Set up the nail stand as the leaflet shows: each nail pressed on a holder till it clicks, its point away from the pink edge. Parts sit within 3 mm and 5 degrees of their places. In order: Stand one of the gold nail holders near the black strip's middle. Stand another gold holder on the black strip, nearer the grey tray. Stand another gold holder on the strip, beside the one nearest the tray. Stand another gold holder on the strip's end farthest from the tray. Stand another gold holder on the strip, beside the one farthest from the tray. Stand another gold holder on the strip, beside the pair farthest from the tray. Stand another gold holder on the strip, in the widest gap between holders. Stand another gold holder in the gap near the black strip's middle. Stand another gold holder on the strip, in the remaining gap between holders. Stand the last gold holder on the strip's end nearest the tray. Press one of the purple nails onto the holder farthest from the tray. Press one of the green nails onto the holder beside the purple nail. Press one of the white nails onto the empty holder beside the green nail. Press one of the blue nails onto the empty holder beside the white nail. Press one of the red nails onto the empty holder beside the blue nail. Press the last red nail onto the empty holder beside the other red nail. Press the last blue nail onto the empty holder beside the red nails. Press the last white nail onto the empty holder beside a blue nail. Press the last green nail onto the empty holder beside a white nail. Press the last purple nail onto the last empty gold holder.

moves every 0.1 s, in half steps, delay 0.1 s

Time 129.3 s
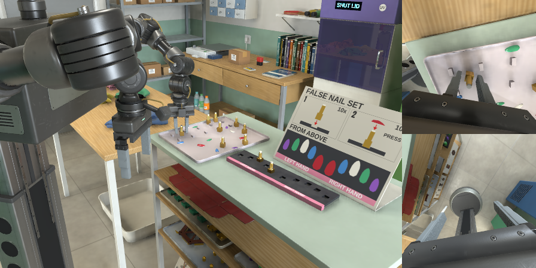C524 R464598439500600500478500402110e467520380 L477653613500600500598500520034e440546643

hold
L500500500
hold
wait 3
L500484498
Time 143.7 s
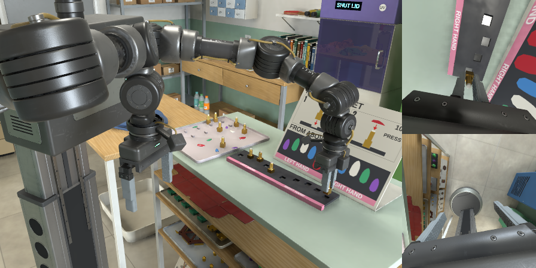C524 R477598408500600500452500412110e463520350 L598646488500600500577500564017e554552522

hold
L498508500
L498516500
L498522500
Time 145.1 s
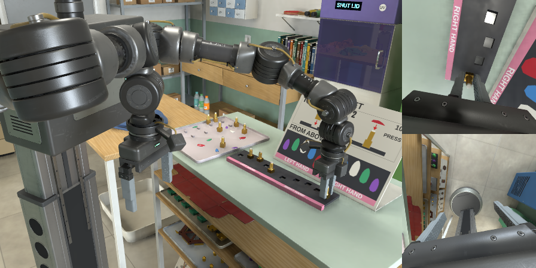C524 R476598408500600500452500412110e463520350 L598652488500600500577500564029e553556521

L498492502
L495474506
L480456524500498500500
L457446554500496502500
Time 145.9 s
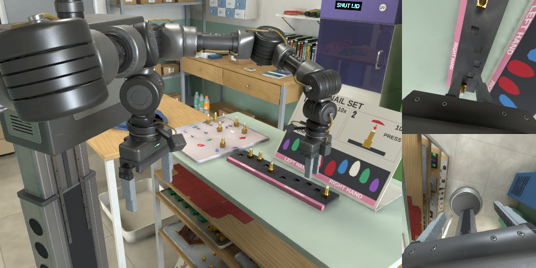C524 R477598408500600500452500412110e463520350 L586640503501600500574499568030e553546547

L408496610500486502500
L410498608500486502500
L408500610500486502500e433496617
L408500610500486502500e426490610
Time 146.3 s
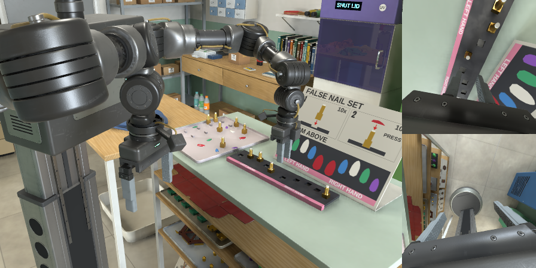C524 R477598408500600500452500412110e463520350 L568639525501600500567500574034e543546575

L408500610500488502500
L408500608500488502500
L406502610502486502500
L408502608502486500500
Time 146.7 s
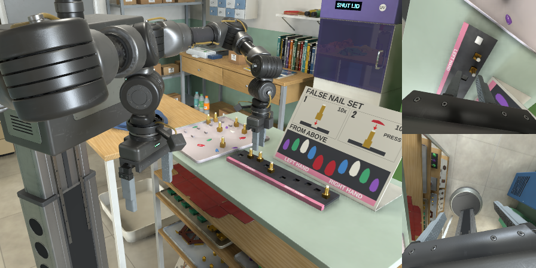C524 R477598408500600500452500412110e463520350 L550639548500600499560500580034e526545598

L410502606500488500500
L412504605500488500500
L424506592500488502500
L437508575500488502500e402494537
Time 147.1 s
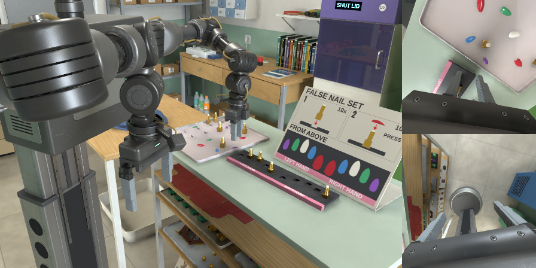C524 R476598408500600500452500412110e463520350 L532639570501600500552500585034e501543615

L457508552500490500500e430498522
L473510534502492500500e454502516
L486510517
hold
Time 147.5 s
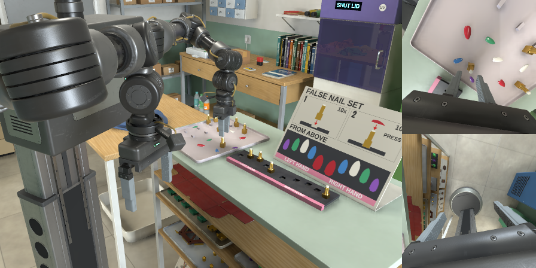C524 R476598408500600500452500412110e463520350 L522641582500600500546500589034e486542621

hold
L500498500
hold
L500502500
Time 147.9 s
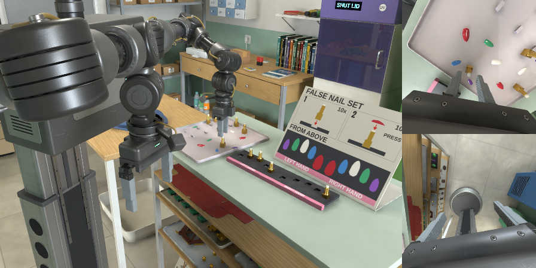C524 R477598408500600500452500412110e463520350 L522642583500600500545500589034e485543621

L500518500
L500534500
L500544498
L500544498
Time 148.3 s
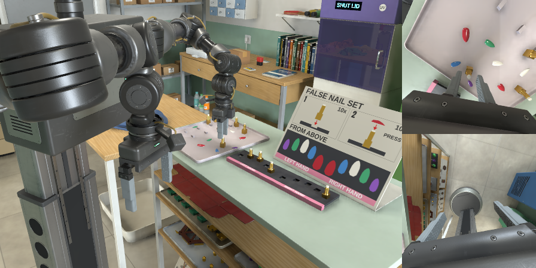C524 R476598408500600500452500412110e463520350 L521645583500600500545500589034e487543620

L500534500
L500522502
hold
L500502500
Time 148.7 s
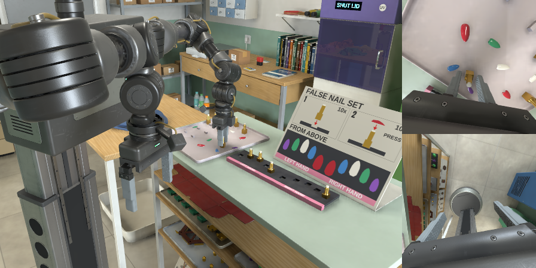C524 R477598408500600500452500412110e463520350 L522653583500600500545500589034e491544619

hold
L500500498498500500475
hold
L500500500500500500500
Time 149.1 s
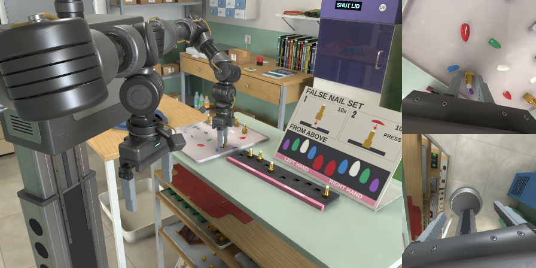C524 R476598408500600500452500412110e463520350 L522653583500600500545500589025e491544619

hold
hold
hold
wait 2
L500482500
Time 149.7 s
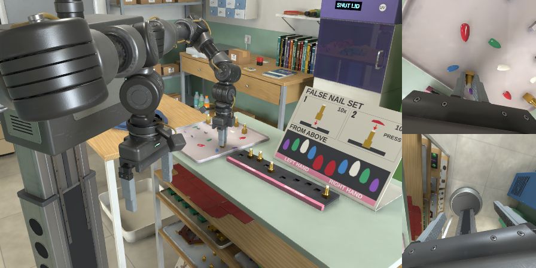C524 R476598408500600500452500412110e463520350 L522653583500600500546500589017e491544619

L504464496
L522440474500504500500
L543428448500506500500
L565438421500510500500
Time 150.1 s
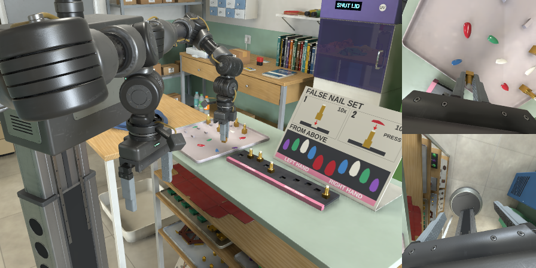C524 R476598408500600500452500412110e463520350 L524644580500600500547500588017e490543619

L581460405500512502500
L592478394502514502500
L592490396502512500500
L590496396500512498500e618502414
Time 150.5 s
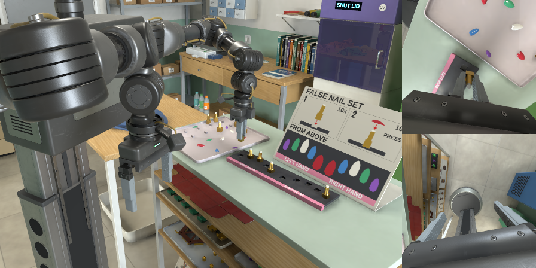C524 R477598408500600500452500412110e463520350 L540637561499600500554500584017e509544610

L592498394498514498500e609498405
L592498394498514498500e601494399
L590500394500514500500
L590500396500512500500
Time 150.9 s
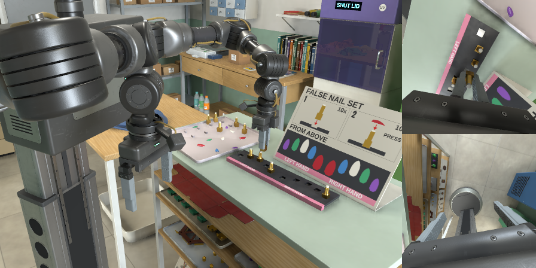C524 R476598408500600500452500412110e463520350 L558637539500600500561500579017e532544591

L590500394500512500500
L590502396500512498500
L591504398500514498500
L587512401500514498500e546504372
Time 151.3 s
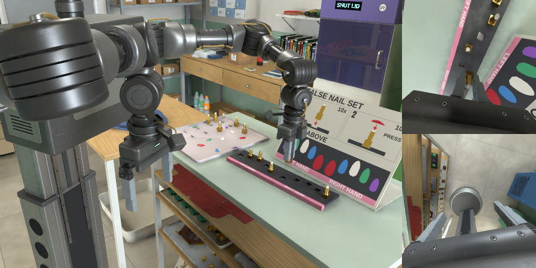C524 R477598408500600500452500412110e463520350 L577637517499600500568501573017e546544568

L578522411500512498500
L565532427500512498500
L547540450500512498500
L526536474498508498500
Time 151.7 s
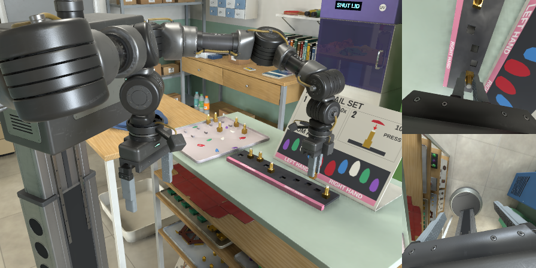C524 R477598408500600500452500412110e463520350 L591642500499600500575500567017e553547542

L511528493500506498500
L502516502
hold
hold
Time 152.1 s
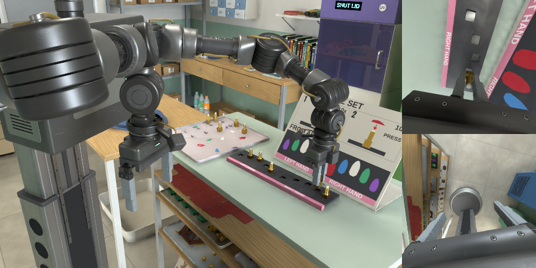C524 R476598408500600500452500412110e463520350 L594647498500600500577500564017e554551535

hold
L500506500
L500514500500498500500
L500520500
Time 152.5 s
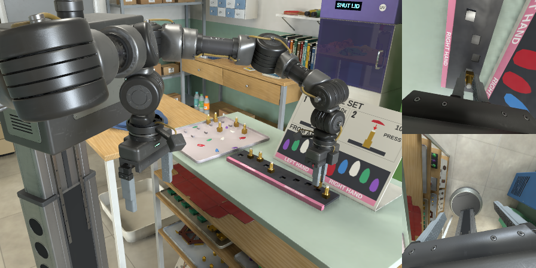C524 R476598408500600500452500412110e463520350 L594648498500600500577500564017e554551535

L500520498
L500516500
L498512500
L500506500
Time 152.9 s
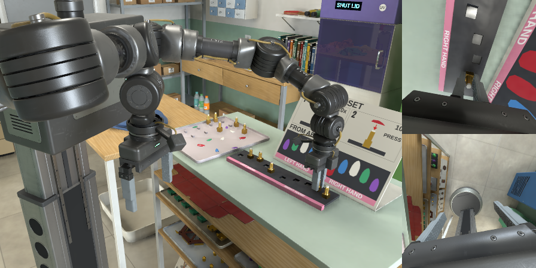C524 R477598408500600500452500412110e463520350 L594651498500600500576500564017e553554534

hold
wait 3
L500500500500500500515
L500500500500500500511
hold
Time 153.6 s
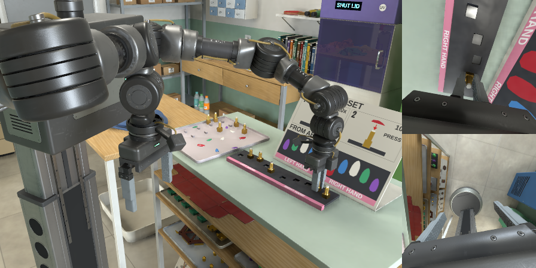C524 R476598408500600500452500412110e463520350 L594652498500600500576500564017e553554534

hold
L498498500
L496484504
L491466511
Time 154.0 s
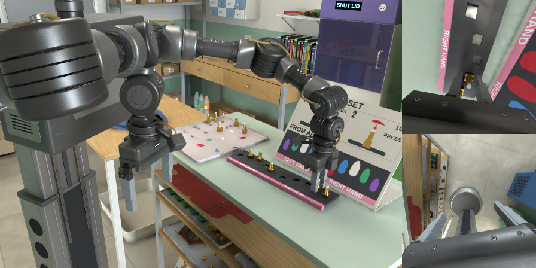C524 R476598408500600500452500412110e463520350 L594652498500600500576500564028e553554534

L471448538
L446444563500498500506e486458607
L426454592e476462630
L413472603500496502500e462474633
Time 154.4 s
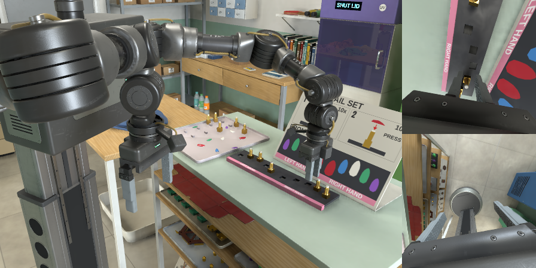C524 R477598407500600500452500412110e463520350 L588643504501600500576499565028e553548547

L408486608
L410496606500496502500
L414500607500496502500
L416500611500496502500
